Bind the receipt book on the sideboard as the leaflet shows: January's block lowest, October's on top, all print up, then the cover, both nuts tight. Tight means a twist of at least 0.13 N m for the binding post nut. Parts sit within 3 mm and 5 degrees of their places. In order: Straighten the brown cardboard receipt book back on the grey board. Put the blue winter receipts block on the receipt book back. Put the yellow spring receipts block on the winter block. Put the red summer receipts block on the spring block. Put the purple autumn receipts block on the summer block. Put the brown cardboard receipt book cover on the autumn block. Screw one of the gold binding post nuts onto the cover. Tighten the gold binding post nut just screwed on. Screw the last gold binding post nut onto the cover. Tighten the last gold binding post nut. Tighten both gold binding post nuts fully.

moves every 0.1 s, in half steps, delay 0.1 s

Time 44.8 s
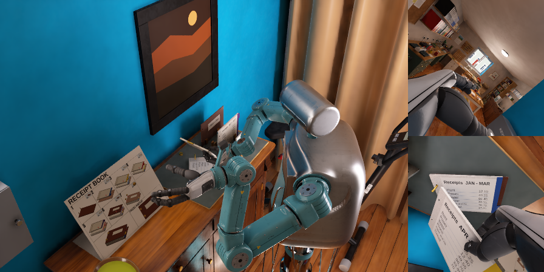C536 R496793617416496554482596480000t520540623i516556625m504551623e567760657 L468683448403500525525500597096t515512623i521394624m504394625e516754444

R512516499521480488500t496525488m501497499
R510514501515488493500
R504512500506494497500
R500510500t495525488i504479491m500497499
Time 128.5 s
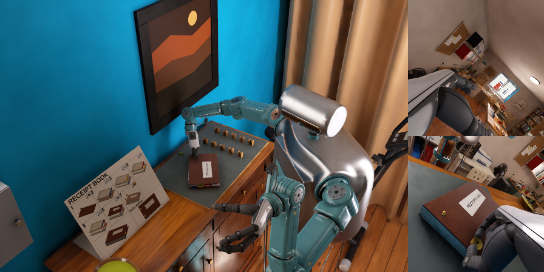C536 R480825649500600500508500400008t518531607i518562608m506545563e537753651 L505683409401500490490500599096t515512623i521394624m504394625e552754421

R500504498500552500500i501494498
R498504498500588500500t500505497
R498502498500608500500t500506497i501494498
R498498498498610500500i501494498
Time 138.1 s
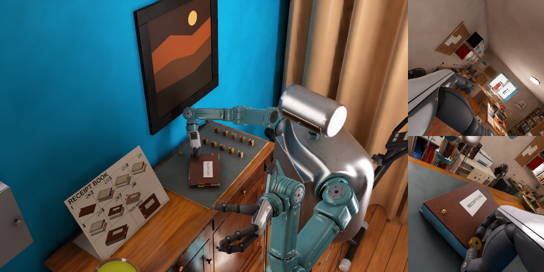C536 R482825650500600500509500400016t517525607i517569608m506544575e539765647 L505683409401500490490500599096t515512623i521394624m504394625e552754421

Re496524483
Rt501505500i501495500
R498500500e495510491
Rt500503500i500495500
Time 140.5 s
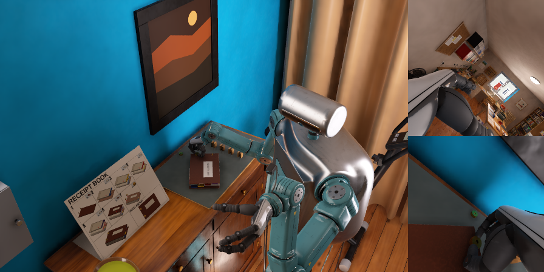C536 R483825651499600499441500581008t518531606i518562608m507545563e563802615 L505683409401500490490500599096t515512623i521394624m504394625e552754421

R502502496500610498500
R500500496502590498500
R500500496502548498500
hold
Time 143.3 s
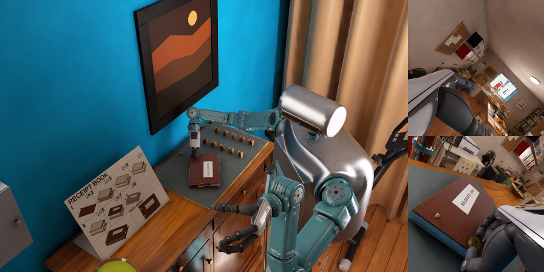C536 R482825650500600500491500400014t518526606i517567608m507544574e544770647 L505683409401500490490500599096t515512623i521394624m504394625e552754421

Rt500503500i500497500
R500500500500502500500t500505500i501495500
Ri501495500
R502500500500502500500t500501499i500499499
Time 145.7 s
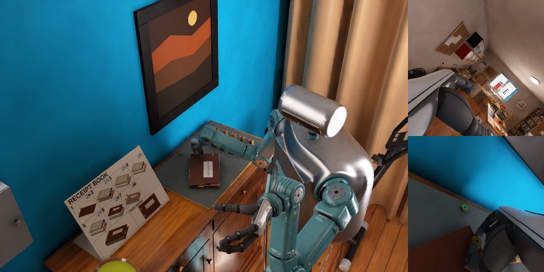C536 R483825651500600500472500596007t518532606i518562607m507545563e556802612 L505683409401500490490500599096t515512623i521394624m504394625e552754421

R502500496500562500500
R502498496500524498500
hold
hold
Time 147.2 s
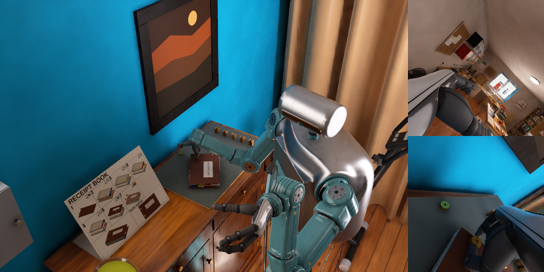C536 R483825651500600500508500600007t518531606i518562607m507545563e549800608 L505683409401500490490500599096t515512623i521394624m504394625e552754421

R500500498500474500500i500501500
R500500498500454500500t500498500i500502499
R502500500500426500500t500497500i500502499
R500500502500402500500t500496500i500503499e584502561
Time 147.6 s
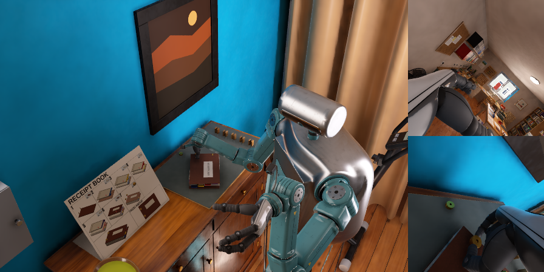C536 R483825650500600500482500598010t518530606i518565608m507545563e557802612 L505683409401500490490500599096t515512623i521394624m504394625e552754421

R500500502500390502500i499502500
R498498502500386502500m500499502
R498498502498386502500t499500500m500499505
R498498502498386500500m500499506
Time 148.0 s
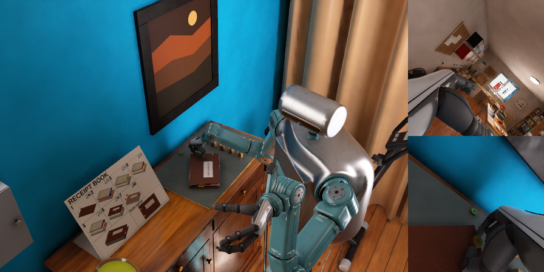C536 R483825650501600501417500556014t518526606i517567607m507545563e573797629 L505683409401500490490500599096t515512623i521394624m504394625e552754421

R498498502498386502500m500500506
R498498502498386502500m500500506e496438576
R498498502498388502500m500500505
R498500500498388500500
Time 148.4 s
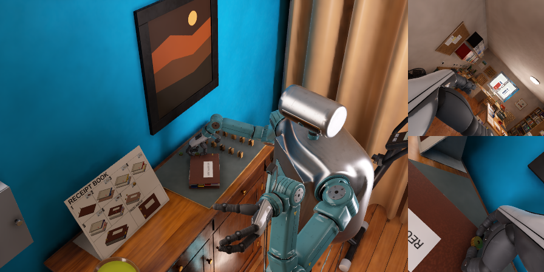C536 R483825650501600501403501476014t517527606i517567607m507544571e573785645 L505683409401500490490500599096t515512623i521394624m504394625e552754421

R496498500498386500500m500500502e418448532
R496498500498386500500
R498498500498386500500
R500498502500394500500
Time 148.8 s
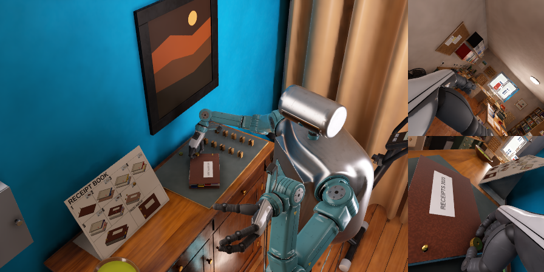C536 R482826650501600500452501412014t517527606i517567607m507544574e554774650 L505683409401500490490500599096t515512623i521394624m504394625e552754421

R500496502500434500500
R500496500500474500500
hold
hold
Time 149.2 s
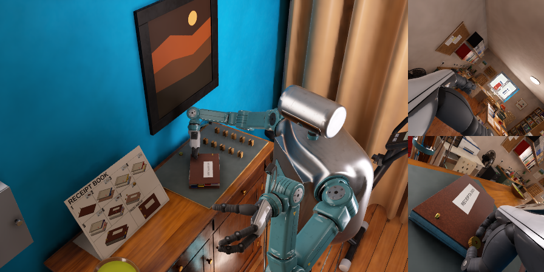C536 R482825650500600500491500400014t517527606i517567607m507544574e544770648 L505683409401500490490500599096t515512623i521394624m504394625e552754421

R500502500t500503500i500498500
Rt500505500i500495500
R500502500500502500500
Rt500499500i501495500
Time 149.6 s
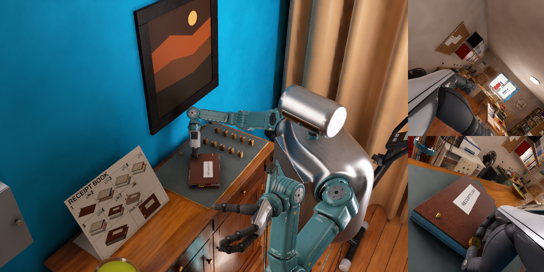C536 R482825650500600500491500400010t517529606i518564608m507544574e545770648 L505683409401500490490500599096t515512623i521394624m504394625e552754421

R500500498500504500500t500502499i500498499
R498500498500506500500t501507497i501494497m500500497
R498500500500514500500t501513494i502490494
R500500500500528500500i502491495m500500497
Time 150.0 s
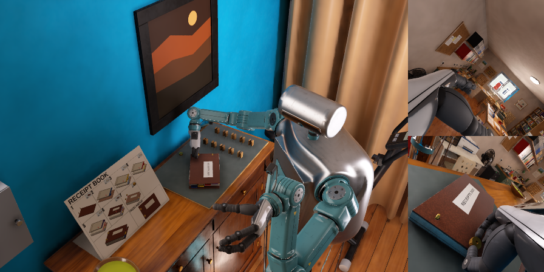C536 R482825650500600500487500401008t518530606i518561607m507544572e546771648 L505683409401500490490500599096t515512623i521394624m504394625e552754421

R500500498500558500500t501513494i502489495m500500497
R500500498500586500500t501512495i501490496m500500497
R500502498500600500500t501511495i501491496m500500497e597542500
R500502498500602500500t501510495m500500497
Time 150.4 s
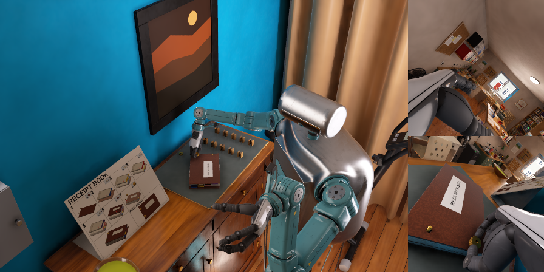C536 R482825651500600501443501418007t517530607i518561607m507544569e562777650 L505683409401500490490500599096t515512623i521394624m504394625e552754421

R502502500500604500500t501509496i501493497m500500497
R502502498500604502500m500500497e566544469
R502502498500604502500t501507496i501494497m500500497
R502502498498602502500t502507497e524554444
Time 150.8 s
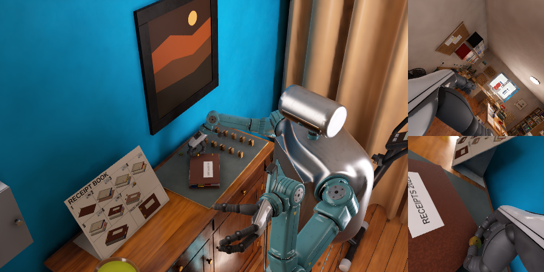C536 R482825651500600500402500479007t516531607i518562608m507544565e576786644 L505683409401500490490500599096t515512623i521394624m504394625e552754421

R502502498500602500500t502506497i501494497m500501498
R502502498500604500500
R502502498500604500500
R502500498500604500500
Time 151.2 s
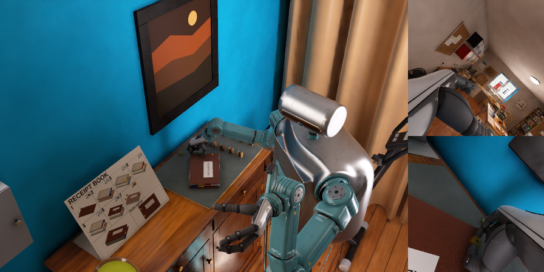C536 R483825651500600499414500551007t518531606i518562608m507545563e573797630 L505683409401500490490500599096t515512623i521394624m504394625e552754421

R500500496500604498500
R500500496500604498500
R500500496502604498500
R500500496502596498500
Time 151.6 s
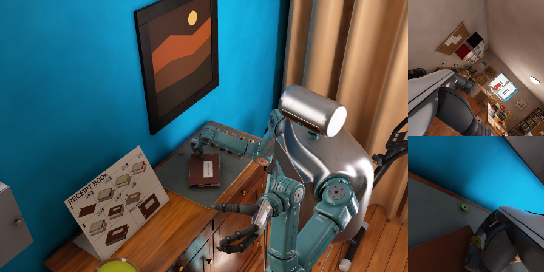C536 R483825651500600499472501596007t518531606i518562608m507545563e557801615 L505683409401500490490500599096t515512623i521394624m504394625e552754421

R500500496502562498500
hold
R502500496500504500500
hold
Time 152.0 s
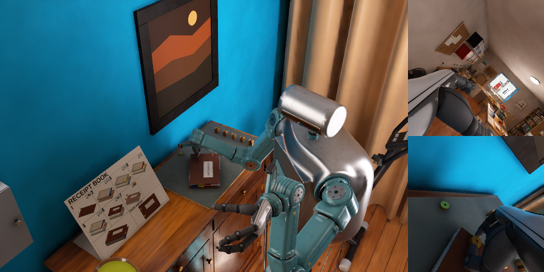C536 R483825651500600500508500600007t518531606i518562608m507545563e550800611 L505683409401500490490500599096t515512623i521394624m504394625e552754421

R500500498
R500500498500500500500
hold
hold
hold
R500500500
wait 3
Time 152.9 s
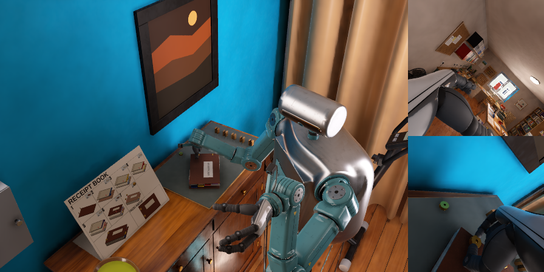C536 R483825651499600500508500600007t518531606i518562608m507545563e550800611 L505683409401500490490500599096t515512623i521394624m504394625e552754421

Rt499505498
R500500498500496500500t500502499i501497499
R500500498500490500500t500499500i500500501
R500500498500474500500i500501500
R500500498500454498500t500498501i500502500
R500500500500424500500t500497501i500502499
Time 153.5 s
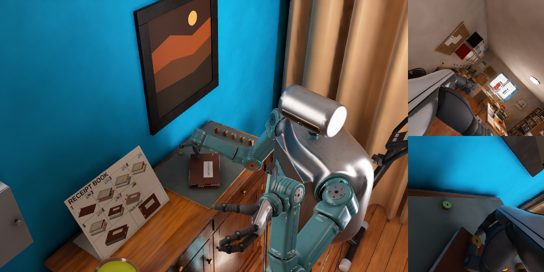C536 R483825650500600500495500600009t518531606i518564608m507545563e554801613 L505683409401500490490500599096t515512623i521394624m504394625e552754421

R500500502500400500500t500496500i500503499
R500498502500390500500e587484577
R498498502498388500500
R498498502498386502500t499500500m500499505
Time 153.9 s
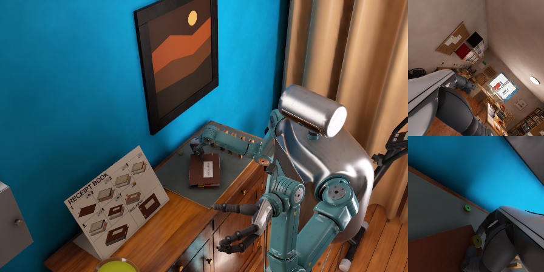C536 R483825650501600501430500572014t518527606i518567607m507545563e571798628 L505683409401500490490500599096t515512623i521394624m504394625e552754421

R498500502498386502500t499500500m500499506
R498498502498386502500m500500506
R498498502498386502500m499500506e493434572
R496498502498386502500m499500505
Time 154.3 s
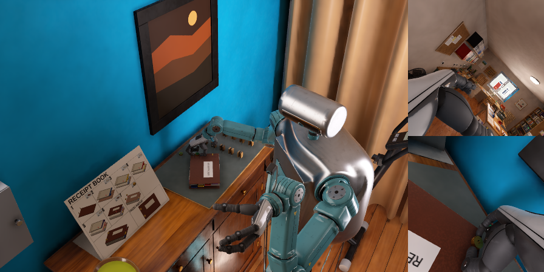C536 R483825650501600501400501497014t517527606i518567607m507544569e576785645 L505683409401500490490500599096t515512623i521394624m504394625e552754421

R496500502498388500500m500499504
R498498502498388500500e417452526
R498498500498386500500m500500501
R498498498500388500500m500500501
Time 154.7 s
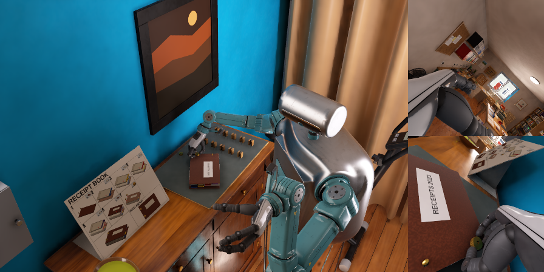C536 R482825650501600500435501424014t517527606i518568607m506543574e560775651 L505683409401500490490500599096t515512623i521394624m504394625e552754421

R498498500500396500500
R500496500500432500500
R500496502500472500500
hold
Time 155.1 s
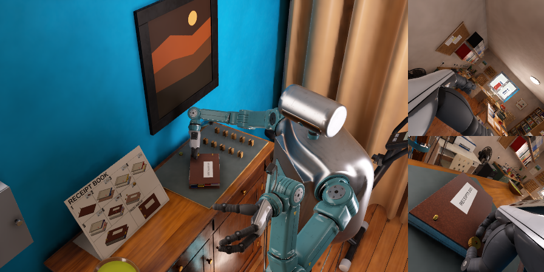C536 R482825650500600500490500401014t517526606i518568607m506543574e545769648 L505683409401500490490500599096t515512623i521394624m504394625e552754421

hold
R500502500t500502500i500498500
Rt500505500i500496500
R500502500500502500500i500496500
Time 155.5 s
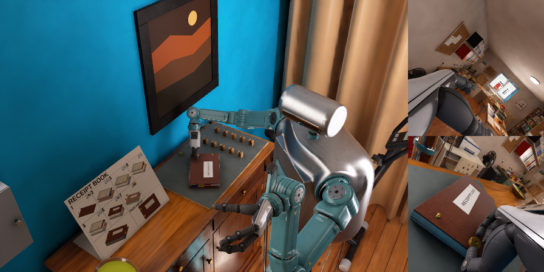C536 R482825650500600500491500400013t517527606i518567607m506543574e544769648 L505683409401500490490500599096t515512623i521394624m504394625e552754421

Rt500501500i500496500
R502500498500504500500t500499499i500499500
R500500498500506500500t501504498i501496498m500500498
R500500500500514500500t501511495i502491495m500500497
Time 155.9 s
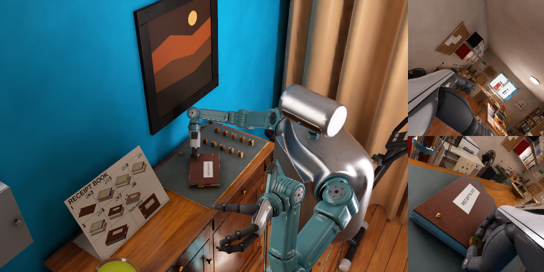C536 R482825650500600500488500401010t517528606i518563607m506543574e545769649 L505683409401500490490500599096t515512623i521394624m504394625e552754421

R500500500500528500500t501514494i502488494m500500497
R500500500500558500500t501511495i501492496m500500497
R500500500500586500500t502512495i502490496m500500497
R500500500500598500500m500500497e600536506
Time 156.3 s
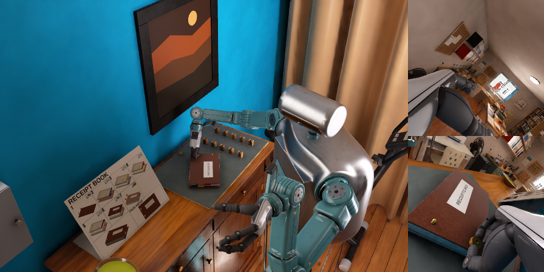C536 R482825650500600500459500409007t517530606i518562606m506543570e557773651 L505683409401500490490500599096t515512623i521394624m504394625e552754421

R502502500500602500500t501511495i501491496m500500497
R502502500500604500500t501510495m500500497
R502502498500604500500t501509496i501492497m500500497e569540475
R502502498500602502500t501508496i501493497m500500497
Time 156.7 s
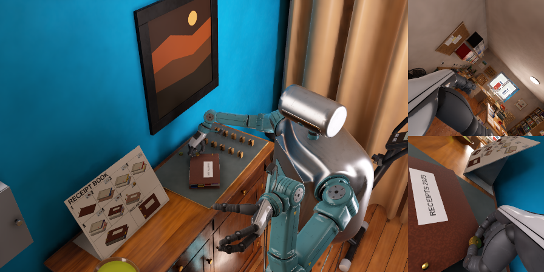C536 R482825651501600500408501461007t517531607i518562607m506544567e574780649 L505683409401500490490500599096t515512623i521394624m504394625e552754421

R502502498500602502500m500500497e527554449
R502502498500602500500t501507497i501493497m500501498
R502502498500604500500t501506497
R502502498500604500500i501494497m500501499
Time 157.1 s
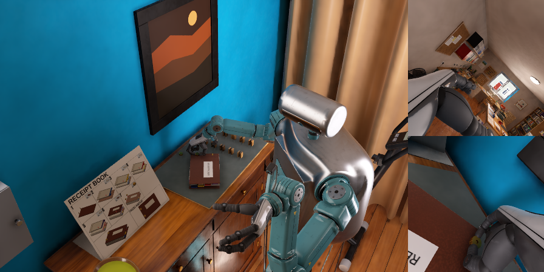C536 R483825651500600499406500534007t518531606i518562607m506544564e576792637 L505683409401500490490500599096t515512623i521394624m504394625e552754421

R502502498500604498500
R502500498500604498500t500505497
R502500496502604498500
R502500496502602498500
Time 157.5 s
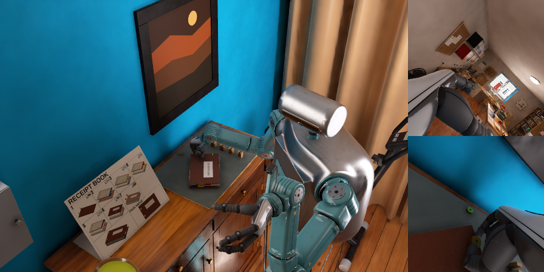C536 R483825651499600499455500589007t518531606i518562607m506545563e563799622 L505683409401500490490500599096t515512623i521394624m504394625e552754421

R502500496500596498500
R500500496500562498500
hold
hold
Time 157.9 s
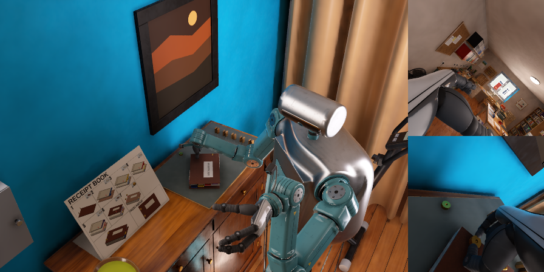C536 R483825651500600500508500600007t518531606i518562607m506545563e551799614 L505683409401500490490500599096t515512623i521394624m504394625e552754421

R502500498500500500500i502493497
hold
Rt500504498i501494497
R500500498500496500500t500501499i500498499
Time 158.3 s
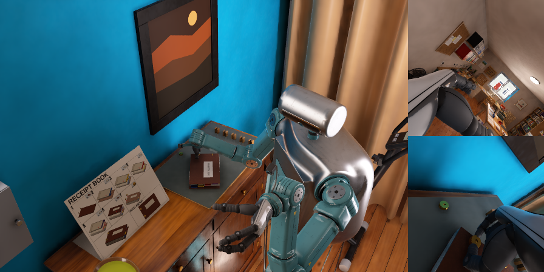C536 R483825651500600500509500600007t518531606i519562607m506545563e551799614 L505683409401500490490500599096t515512623i521394624m504394625e552754421

R500500498500490500500t499499500i499501500
R500500498500472500500
R500500500500452500500t499497500i499502500
R500500502500426500500t500497500i500502500e565500549
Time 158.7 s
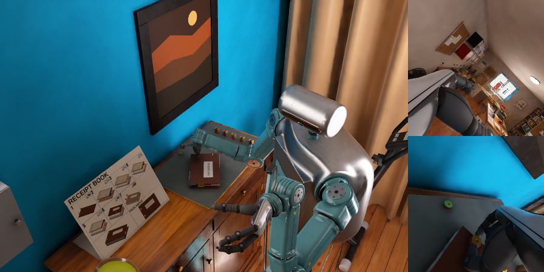C536 R483825650500600500489500599009t518530606i518564608m506545563e556800617 L505683409401500490490500599096t515512623i521394624m504394625e552754421

R498498502500402500500t500497500i500503500
R498498502500388500500t500498500
R500498502498386500500m500499504
R498498500498386500500m500498507
